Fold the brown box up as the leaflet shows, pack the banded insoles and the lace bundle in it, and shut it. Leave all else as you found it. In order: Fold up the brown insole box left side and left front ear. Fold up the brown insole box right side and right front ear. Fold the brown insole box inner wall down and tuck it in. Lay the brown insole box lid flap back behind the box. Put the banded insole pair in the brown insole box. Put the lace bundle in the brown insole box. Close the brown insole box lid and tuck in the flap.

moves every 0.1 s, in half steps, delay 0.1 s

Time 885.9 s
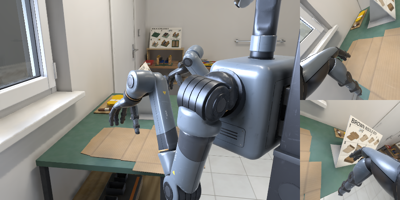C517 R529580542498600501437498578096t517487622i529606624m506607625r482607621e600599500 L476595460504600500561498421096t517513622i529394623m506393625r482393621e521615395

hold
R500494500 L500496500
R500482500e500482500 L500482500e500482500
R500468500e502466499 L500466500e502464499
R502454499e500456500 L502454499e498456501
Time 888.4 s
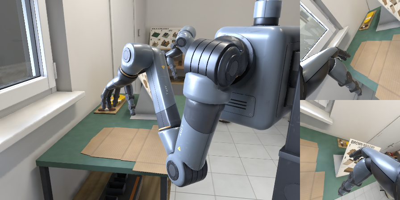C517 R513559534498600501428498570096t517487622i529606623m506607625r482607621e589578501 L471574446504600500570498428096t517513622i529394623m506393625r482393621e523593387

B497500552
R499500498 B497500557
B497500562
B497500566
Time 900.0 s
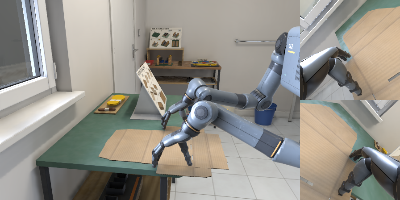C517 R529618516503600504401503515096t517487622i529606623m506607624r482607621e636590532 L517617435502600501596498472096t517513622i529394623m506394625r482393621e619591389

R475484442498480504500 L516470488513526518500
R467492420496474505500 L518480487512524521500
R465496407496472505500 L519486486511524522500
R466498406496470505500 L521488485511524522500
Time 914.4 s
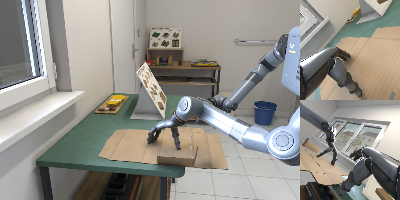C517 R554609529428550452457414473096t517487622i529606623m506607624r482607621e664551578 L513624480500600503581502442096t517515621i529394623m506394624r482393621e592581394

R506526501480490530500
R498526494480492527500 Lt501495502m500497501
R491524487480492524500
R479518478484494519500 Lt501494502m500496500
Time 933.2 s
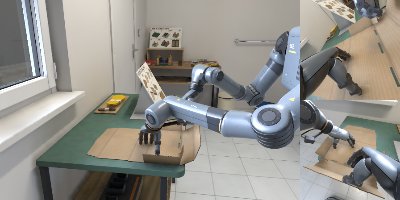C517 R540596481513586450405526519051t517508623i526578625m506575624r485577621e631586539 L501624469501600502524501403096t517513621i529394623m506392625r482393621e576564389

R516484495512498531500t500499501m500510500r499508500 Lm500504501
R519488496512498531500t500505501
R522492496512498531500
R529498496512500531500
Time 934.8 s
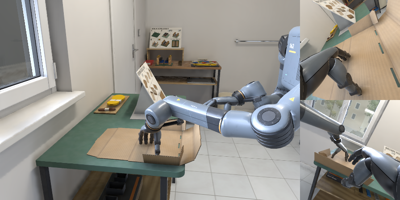C517 R562595477451584476413454517060t517508623i527585624m506585624r484585621e673585543 L501624469501600502524501403096t517514621i529394623m506394624r482393621e576564389

Lm500504502
L504522495m500503502
hold
Lt500494501
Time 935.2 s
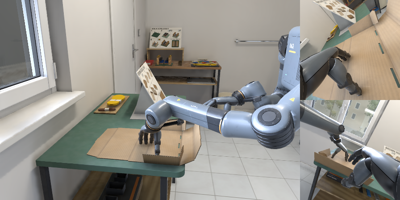C517 R562595477451584476413454517060t517508623i527585624m506585624r484585621e673585543 L501624469501600502524502403096t517513621i529394623m506393625r482393621e576564389

Lt500495501
R500516500501500502500
R508538497502500503500 Lm500504501
R513560498502500506500 L502524499
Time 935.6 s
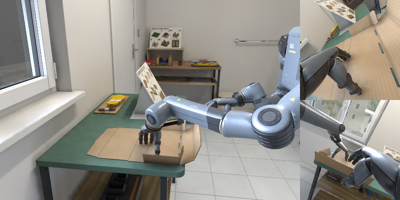C517 R563599476450584477413453516060t517508623i527585624m506585624r484585621e675585543 L501624469501600502524501403096t517513621i529394623m506393625r482393621e576564388

R514576499503500508500e539492489
R500566500505500506500e517498490 Lm500504500
R471532504504502502500e484510492
R450500509
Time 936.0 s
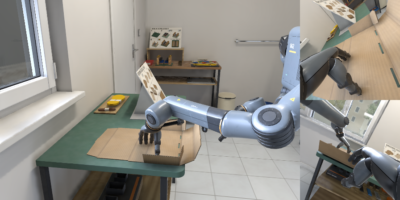C517 R564610476446582479416449515060t517508623i527585624m506585624r484585621e680584541 L501624469501600502524501403096t517513621i529394623m506393625r482393621e576564389

R444476511503502498500 Lm500503501
R442470512505502496500 Lt500495501
R438472510504502495500
R437478509502502496500e435512503
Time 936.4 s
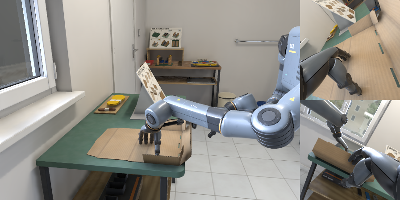C517 R552606479447583482415449515059t517508623i527585624m506584624r484585621e670587540 L501624469501600501524501403096t517513621i529394623m506393624r482393621e576564389

R437486509502502496500e437508501
R436498507504502495500e440506496
R436508507r500504500e443504492
R441514508503500498500r500505500e452502495
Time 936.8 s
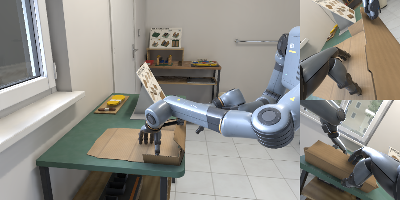C517 R538603481450585485414452516060t517508623i527585624m506585624r484582621e653589539 L501624469501600501525501403096t517512621i529394623m506393624r482393621e576564389

R453514507r499506500e462502495
R469510505500500497500e478500496 Lm500504501
Rr500505500e492500499
hold
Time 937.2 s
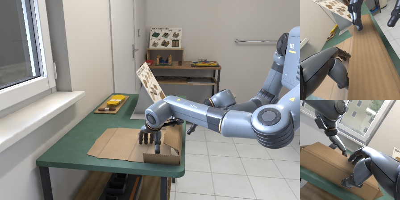C517 R531605482450586486413452515060t517508623i527585624m506585624r484586621e647590538 L501624469501600501525501403096t517513621i529394623m506393624r482393621e576564389

hold
Rr500502501
hold
Rr500501501
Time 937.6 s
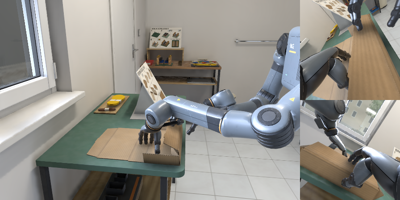C517 R531605482450586486413452515060t517508623i527585624m506585624r484587621e647590538 L501624469501600501525501403096t517513621i529394623m506393624r482393621e576564389

Rr500500501 L502520499t501496501
L500510500m500504502
L498496501502502499500
Rr500499500 L500476500504504499500
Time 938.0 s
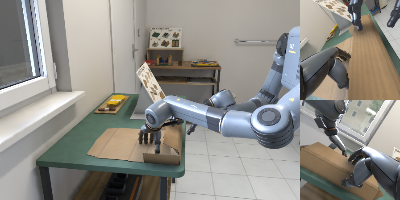C517 R531605482450586486413452515060t517508623i527585624m506585624r484587622e648590538 L501623469502600502524501403096t517510622i529394623m506395626r482393621e576564389

L503456493511504502500t500489504i500503501m500503500r500503500
R499502498r500498499 L511446475519506506500t499486502i499508501m500506498r501508500e515496449
L519446462526508506500t499485501i499511501m500508498r501512500
Rr500498500 L522452452531508505500t500494499i499512500m500509499r501512500
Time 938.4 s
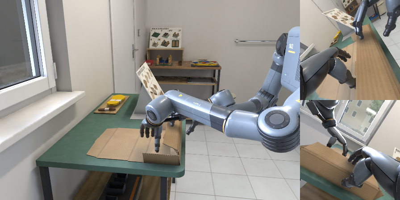C517 R531605482450586486413452515060t517508623i527585624m506585624r484586621e647590538 L502614466499599512520512403085t517501625i528400625m506400625r483398621e577563383

L522458449532508507500i499512500m500512500r501512500
L523468446534506505500i499512500m500512500r501512500
Rr500498500 L523478444534506505500t500500498i499512500m500512500r501512500
L524490441534504505500t500494499i499510500m500511500r501511500
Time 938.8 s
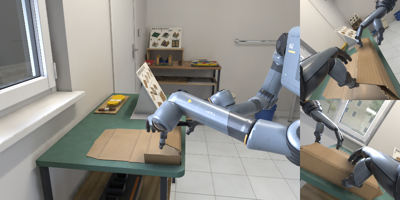C517 R531605482450586486413452515060t517508623i527585624m506585624r484586621e647590538 L508603455495592539513539409063t517496624i527417625m506416624r484416621e590567367

L523498439534502505500t500490500i500505500m500505500r500505500
L524502438535502504500t500490500i500503500m500504500r500504500
L525502442534502505500t500497500i500504500m500502500
L522508452528502504500t501488499i499510499m500506499
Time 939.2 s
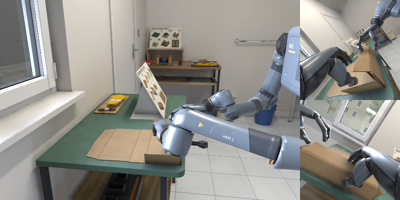C517 R531605482450586486413452515060t517508623i527585624m506585624r484586621e647590538 L513602443492579561510561422047t517486624i526423625m506422625r485422621e602573363

L517518463522502504500t500498500i500501500m500501500
R500504500r500498500 L509528486t500493499i500502500m500502500
L502532506499502498500t499503500i500495500m500498500
L499526516489502495500m500498500
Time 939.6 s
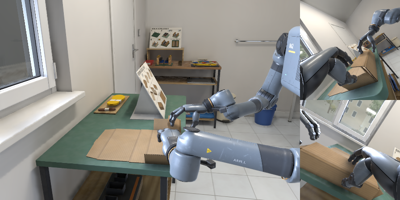C517 R531605482450586486413452515060t517508623i527585624m506585624r484586621e647590538 L516606439491573568508568428038t517480623i526426625m506425624r485423621e605576365

L499516516482502496500
L501508514482502498500
R503498500 L499506513486502498500m500499501
R505480506 L500508507492502499500
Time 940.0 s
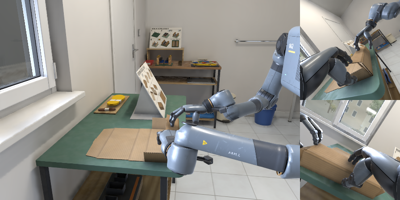C517 R531605482451586486413453515060t517508623i527585624m506585624r484584621e647589538 L516608442494580559508560420045t517484624i526421624m506423624r485423621e603574364

R506464515500502497500r500501500
R507468530500510490500
R505480541502516482500 Li500504501
R503490545502518476500e475496503
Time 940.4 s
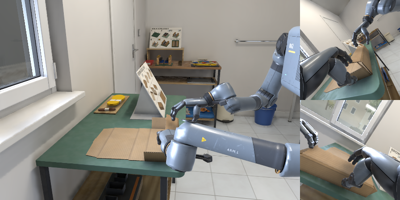C517 R533599488456589489411459521060t517508623i527585624m506585624r484585621e646589540 L516609442494581559507559420045t517484624i527421625m506423625r485423621e603574364

R501498546503520473500e471496501 Li500505500
R499502550504520472500
R497502554503520470500
R497502554502522472500 Li500505500
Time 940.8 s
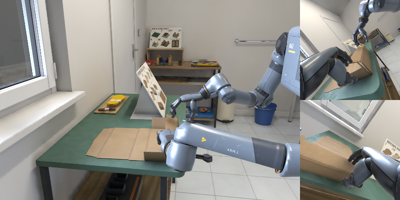C517 R533599498472596496409475532060t517508623i527585624m506585624r484585621e642588540 L516609442494581559507559420045t517484624i526421625m506423625r485423621e603574364

R498500551503522473500 Li499506500
R500502547502522476500
R500506544502524479500 Lm500499500
R500508537501528484500 Li499506499
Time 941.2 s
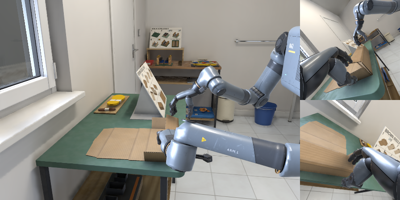C517 R534600510493600500413494550060t517508623i527585624m506585624r484585621e634588537 L516609442494581559507559420045t517484624i526422625m506423625r485423621e603574364

R502510533501530492500
R502512530502530496500 Li499507499
R503512525500532497500e493502493 L500506500m500499500
R501516519500528500500e494502492 Li499507499
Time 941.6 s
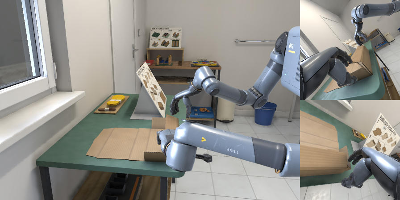C517 R534602516498600501425498566060t517508623i527585624m506585624r484585621e632588535 L516609442494581559507559420045t517484624i526422625m506424624r485423621e603574364

R499522513500520500500
R497530507502512499500 Lm500498500
R495534504502506499500 L500508497i499507499
R494532502500502500500
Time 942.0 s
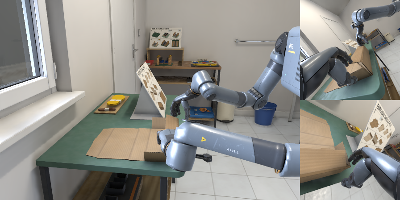C517 R534607519498600502435497576060t517508623i527584624m506585624r484585621e631588533 L516609442494581559507559420044t517484624i526422625m506424624r485423621e602574364

R496532498 Li499508498
R496528498i500501501
R496512498
Rm500497500 L499506498i499507499
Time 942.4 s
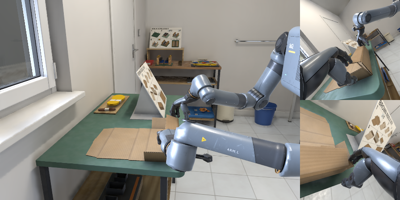C517 R533611520497600502436497577060t517508623i527582625m506588624r484585621e632589532 L516609442494581559507559420044t517484624i526423624m506423624r485423621e602574364

Ri500504500m500496500 Lm500499501
Ri500505500m500495500 L498506501499498498500i499507500
R492508496499496498500m500494500 L499506508499496498500
R485508493499494498500 L499506516500494500500i499506500
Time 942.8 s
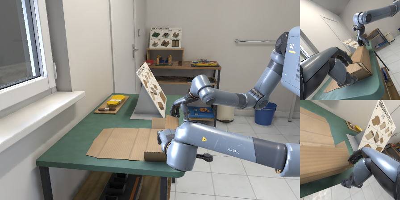C517 R533611520497600502436496577060t517508623i527582625m506588624r484585621e632589532 L516608442493581559508559420043t517484624i526425624m506423624r485423621e603574364

R477508492498492497500i501506500m500493500 L503506528503490500500i500504500e512506499
R471508491498492497500i501507500m500492500 L506506535504488499500i500501500m500495501
R476504495499494498500 L503504535502490499500i500499500
R484500492497494500500m500493500 L503504532502492499500m500495501
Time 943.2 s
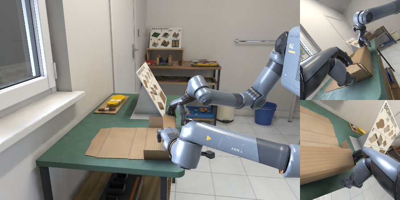C517 R528612519498600502432497574061t517508623i527585625m506587625r484585621e628588532 L516608448488579560515561422039t517484624i526428624m506428623r485423621e606576364

R488502484 L504504529502494499500i500497500m500492503
R491504477m500491499 L506506528500496500500i500496500m500488504
R493504470498498501500m500490499 L504510526
R494504467498500501500i500501500m500488499 L506512525496502498500t500499500m500482506
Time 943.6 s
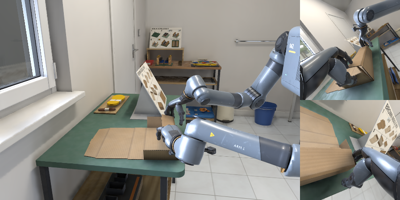C517 R527612518498600502434497575065t517508623i527589624m506591625r484585621e627587531 L515608451484579559518561423038t516484624i526424624m506436619r485423621e607577364

R494502465500502500500m500486499 L506512525492502496500m500477507
R496502464499504498500i500499500m500485498 L505514521488502494500m500476507
R499502481499508498500i500500501m500486498 L500506510486500495500t502497500m500488502
R499504486500510500500 L501506514486500495500m500495501
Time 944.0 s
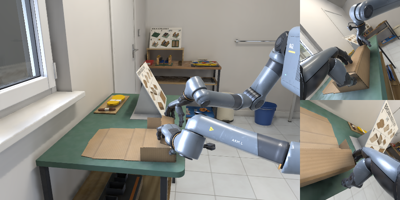C517 R527612514498600502439497579063t517508623i527586625m506589625r484585621e625588527 L516609453487584553520554418053t514487623i526424624m506412626r485423621e605575363

R501504487499508498500m500485497 L501508514489500495500t504494500m500500501
R501504487499504498500m500484497 L502508513492500496500t505493500m500504501
R499504488499502498500i500501500 L502510513491500494500t506491500m500507500
R499504491m500483497 L501512514488500494500t506490500m500509500
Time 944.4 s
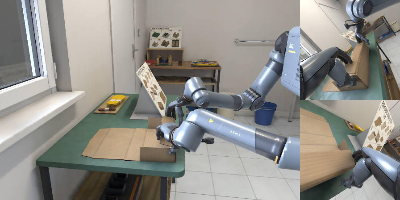C517 R527612514497600502444497582062t517508623i527585625m506589625r484585621e624588526 L516609454488588546521548415056t514489623i526424624m506410627r485423621e603573362

L502514516481498491500t507488500m500511500
Ri500501499m500482496 L502516516476496488500t507486500m500513500
Rm500481496 L502518516473496487500t507484499m500514499
L502522513471498487500t508482499i500499501m500515499
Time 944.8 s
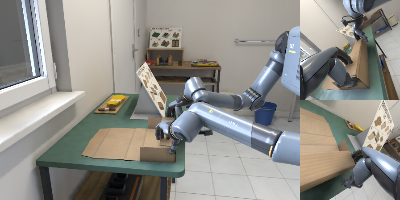C517 R527612513498600502444497583061t517508623i527584625m506588625r484585621e624587526 L515609455491594532524533409056t515492624i526424624m506415626r485423621e597569362

Rm500480496 L501526512469500485500t508479499m500515498
Ri500502500 L501532512469502485500t507478498m500516498
R497504492m500479495 L503538510468504486500t507476498m500517498
L504544509467506485500t507474497i500495501m500516497
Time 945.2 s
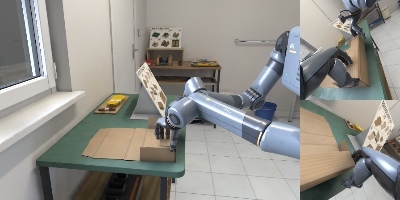C517 R527612513498600503443497582061t517508623i527584624m506588625r484585621e624587526 L515608455495598517524518405054t517492624i526426624m506418625r485423621e592566364

Ri500503500m500478495 L507550510467508485500t506474497m500516498
Rm500478495 L510556507466512487500t505474496i501493502m500514498
L513560508467514489500t505474496i501492503
R494506502499500498500m500477494 L494506502502500499500t504477496m500496501
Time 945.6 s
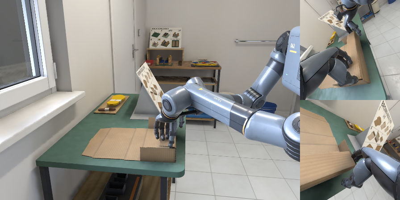C517 R528612514498600503443497582061t517508623i527584624m506588625r484585621e624587526 L515608456500600499517500401035t519482624i526427623m506434623r485423621e584562369

Ri500504500 L494506499506496501500t503480496i501490504m500490502
R496506498499500498500m500478494 Lt503482496m500489502
Ri501508500 Lt502486497i501494501
Ri501509500 L501512509496500498500t502487497i501494500
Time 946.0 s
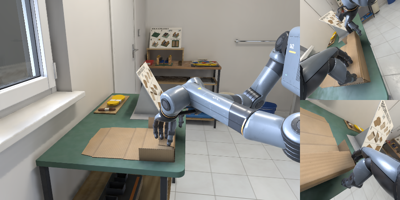C517 R527612514497600503443496582057t517508623i527580625m506585624r484585621e624588526 L514607456499600502517502402027t521467621i526422626m506424625r485423621e583562368

Ri501510500 Lt497511502m500498500
Ri501512500m500480495 Lt496517503i501495499
Ri501512500 Lt496517503
R498504497i501513500 L500512500i500496499m500499500
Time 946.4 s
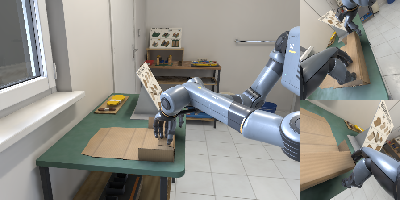C517 R527612514497600504443496582058t517508623i527581625m506584625r484585621e624588526 L514607456500600501517501401039t518477623i527419626m506424624r485423621e583561369

Ri501513499m500480495 Lt498508501i500499499
R498502497i501514499 Lt498509501i500503500
R497492500 Lt498510500i500505500m500497501
R499476506i501515498m500481495 Lt498509500
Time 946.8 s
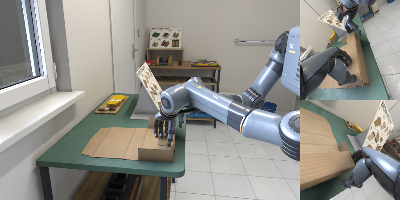C517 R527611514498600503443496582058t517508623i527581625m506584625r484585621e624587526 L514607456500600500517500402042t517481624i527420625m506424624r485423621e583561369

R501460514499500498500i502516498
R501456529499496498500i502517498 L499516496498502497500t500504500i500500499m500493501r500496500
R497470554497488500500i502519498 L499520491493508493500t501503500i500498500m500490501r499494500
R493492572497484500500i502520498 L495524486489514491500t501502500m500492501
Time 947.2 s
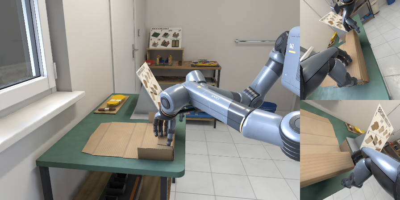C517 R527604519499600501437498578057t517508623i527580625m506584625r484585621e624587530 L514606456501600501515501401056t516489624i527418624m506415624r484420621e582561369

R491514556497488500500i502520497m500482495 L494524485490516493500t501506500i501493500m500491500r499491500
R493530532500496500500i502520497 L495522484492514496500t500503500i500496500m500499501r500496500
R493538515500500500500i502520497m500483495 L498520480494512495500t500508500i501492500m500498501r499492500
R493538507i502520497 L496518478495512496500t500504500i500497500m500505502r500496500
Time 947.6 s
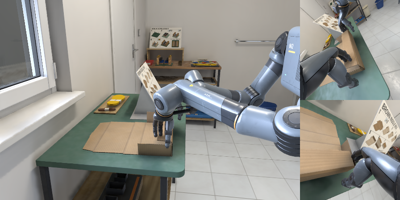C517 R526609526499600500431499573058t517508623i527582625m506584624r484585621e627587534 L513607454502600499504499400070t517493624i527413625m506400623r484413621e580559371

R494524505i502520496 L495518479498510497500t500509500i501492500m500503502r499491500
R497512502 L496520481503508498500t500511500i501491500m500501502r499489500
Ri502520497m500484496 L497526482513504498500m500502502
R497510502i502521497 L498530487520502498500t500504500m500507502r500496500
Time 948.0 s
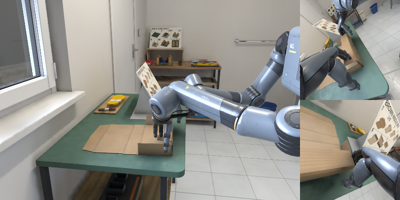C517 R526612526497600501432498573059t517508623i527583624m506584624r484585621e628587534 L513608451502600506497506400093t517506624i528402625m506392624r483401621e581560370

L499530496522500496500i500499500
L500528500522500496500t500497500i500503500m500505501r500502500
Ri502520497 L502524503515498497500t500496500i500504500m500509501r500504500
Rm500484497 L502518506508498497500t500496500m500512500
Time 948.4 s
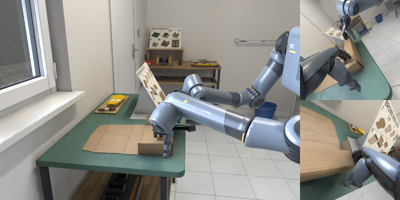C517 R525612526497600501432497573060t517508623i527584624m506585624r484585621e628587534 L513611452502597525497525403090t517504624i528402625m506394624r483402621e585565369

Ri502521497 L502514506t500495501i500504501m500504501r500503500
Lt500485501i499509501m500506501
L500512500496500498500t501475500i499515501m500509501
Ri502520497 Lt501475499i499516501m500510501
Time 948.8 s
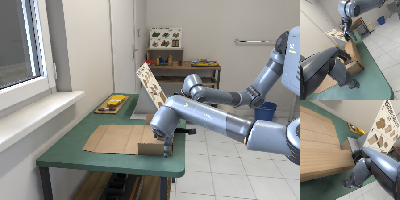C517 R525612526497600501432497573060t517508623i527585625m506585624r484585621e628587534 L513611453502596527498527404072t517490625i528406625m506397624r483404621e586565370

R498510501 Lt501483498m500511501
R504510495e500498503 L502514489t499521499i500497499m500507500
R509510486499504496500 L505516479494502499500i500495499m500507500
R516508474i502518497m500482497 L508516470i501494499m500507500
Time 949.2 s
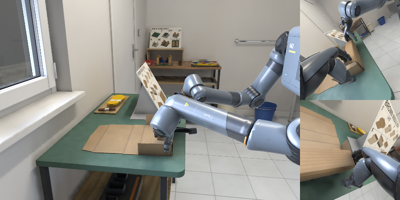C517 R526612525498600501432498574062t517508623i527587625m506586624r484585621e628587534 L513610452502596527497527404073t517492625i528406625m506400624r483404621e587565369

R522508462498504497500 L513514463496504498500t500509499m500509501
R522506459498506497500i502517498m500481497 L517514463i500498500m500511501
R519506462i502516498 L519514464495504496500m500512501
R520506463500504497500 L516514464495504496500i500501500m500513501
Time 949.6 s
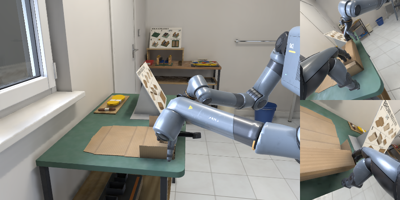C517 R531612518498600500434498575062t517508623i527587625m506587624r484585621e630589530 L516610445502596527495527404083t517501624i528403624m506400624r483404621e590565364

R521508465500504497500i502515498 L514516465496506498500i500502500m500513501
R523508464499504496500m500481497 L514514465m500514501
R525508462499506496500 L516514464495504496500m500514501
R521508468i501515498m500480497 L514514468495504496500m500515501
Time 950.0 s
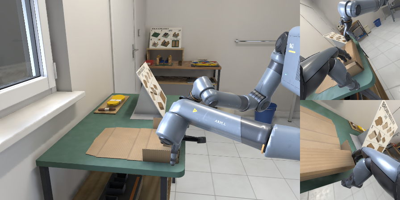C517 R535612511498600501436498577061t517508623i527586625m506586624r484585621e632590528 L519610439502596528493528404082t517501624i528405624m506402624r483404621e593564361

R517508475 L511516475
Ri501515498 L508516484m500515501
R502506496i501514498
Lm500515501
